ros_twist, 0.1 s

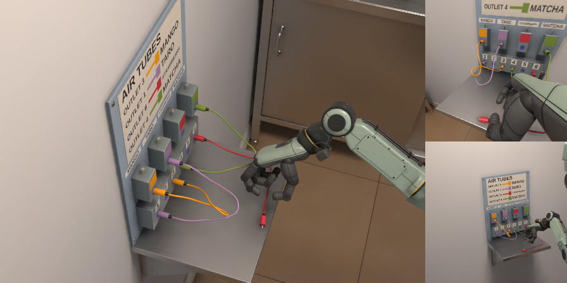R 563 26 66, -2 49 -87, 100 1 -2, 14, tips 22 33 129, 23 79 130, 8 52 89, -14 48 80. Camera 421 879 1291, 20 -61 -77, -94 -33 1

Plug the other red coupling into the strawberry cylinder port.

twist: {linear: {x: -0.012, y: 0.032, z: -0.085}, angular: {x: 0.04, y: -0.05, z: 0.13}}
gripper: {position: 0.014}
thumb: {thumb_x: 0.000, thumb_y: 0.000, thumb_z: 0.000}
index: {index_x: 0.000, index_y: 0.000, index_z: 0.000}
middle: {middle_x: 0.000, middle_y: 0.000, middle_z: 0.000}
ring: {ring_x: 0.000, ring_y: 0.000, ring_z: 0.000}
